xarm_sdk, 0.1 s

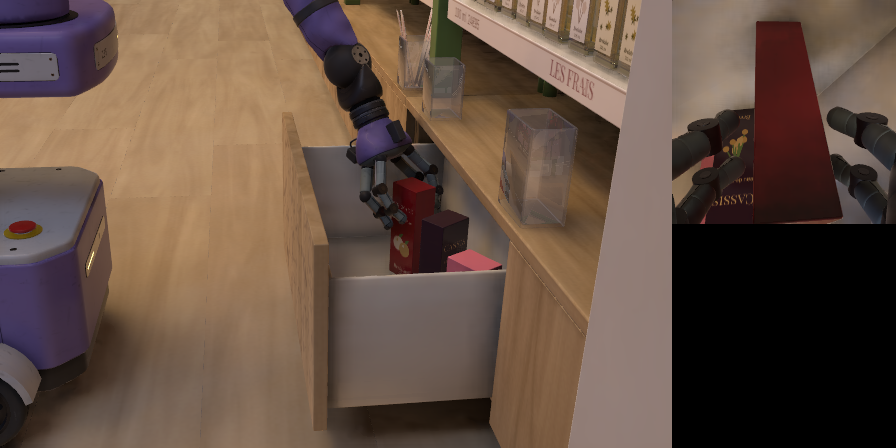R 605 50 199, 35 -45 -82, 84 54 6, 57, tips 18 -37 147, 18 37 147, -18 37 147, -18 -37 147. Camera 337 -1068 675, 12 91 -40, 99 -13 1
arm.set_servo_cartesian([604.6, 49.5, 198.6, 175.9, 34.7, 120.3])
arm.set_gripper_position(386)
arm.move_thumb(18.4, -36.7, 146.6)
arm.move_index(18.4, 36.6, 146.8)
arm.move_middle(-18.4, 36.6, 146.8)
arm.move_ring(-18.4, -36.7, 146.8)

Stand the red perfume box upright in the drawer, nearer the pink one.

arm.set_servo_cartesian([604.8, 49.4, 198.4, 175.9, 34.7, 120.3])
arm.set_gripper_position(302)
arm.move_thumb(18.4, -28.7, 146.5)
arm.move_index(18.4, 27.6, 146.8)
arm.move_middle(-18.4, 27.6, 146.8)
arm.move_ring(-18.4, -27.7, 146.8)
